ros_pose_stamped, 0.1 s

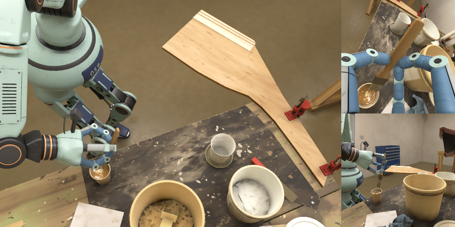R 335 -351 1005, 71 52 -46, 62 -79 6, 11, tips 0 -23 133, 8 5 133, -6 5 133. Camera 586 -635 1832, -16 46 -87, 92 39 3
pose: {position: {x: 0.3349, y: -0.3505, z: 1.0049}, orientation: {x: -0.804, y: -0.293, z: -0.497, w: 0.145}}
gripper: {position: 0.0105}
thumb: {thumb_x: 0.0000, thumb_y: -0.0230, thumb_z: 0.1330}
index: {index_x: 0.0077, index_y: 0.0046, index_z: 0.1326}
middle: {middle_x: -0.0061, middle_y: 0.0050, middle_z: 0.1327}

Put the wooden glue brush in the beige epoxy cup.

pose: {position: {x: 0.3316, y: -0.3541, z: 1.0015}, orientation: {x: -0.804, y: -0.293, z: -0.496, w: 0.144}}
gripper: {position: 0.0000}
thumb: {thumb_x: 0.0000, thumb_y: -0.0182, thumb_z: 0.1306}
index: {index_x: 0.0044, index_y: -0.0001, index_z: 0.1289}
middle: {middle_x: -0.0030, middle_y: 0.0016, middle_z: 0.1295}
